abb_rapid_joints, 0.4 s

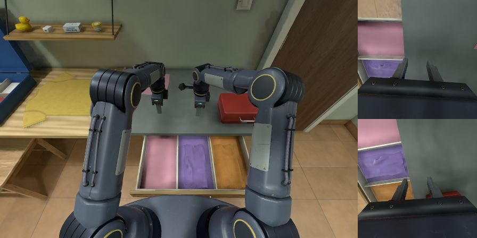R joints -10 53 6 70 -27 65 -59, 579 -100 933, 0 0 -100, 100 -7 0, 46. L joints -27 58 -27 65 3 64 95, 594 96 934, 0 0 -100, 100 -7 0, 45. Torso joints 529. Base. Head 0 52. Camera 48 -2 1536, 61 0 -79, 0 -100 0
T_ROB_R: MoveAbsJ [-10.1,52.7,5.8,70.2,-26.8,64.8,-58.9], vmax, fine, tool0;
T_ROB_R: g_MoveTo 46.4;
T_ROB_L: MoveAbsJ [-26.9,57.8,-27.2,65.0,3.3,64.4,95.2], vmax, fine, tool0;
T_ROB_L: g_MoveTo 45.5;
Set_torso [529.5];
Set_base [0.0,0.0,0.0];
Set_head [0.0,51.9];

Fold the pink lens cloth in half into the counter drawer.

T_ROB_R: MoveAbsJ [-10.2,52.5,5.8,70.4,-26.8,64.7,-58.8], vmax, fine, tool0;
T_ROB_L: MoveAbsJ [-27.0,57.6,-27.2,65.2,3.3,64.3,95.2], vmax, fine, tool0;
Set_base [84.1,79.3,0.0];
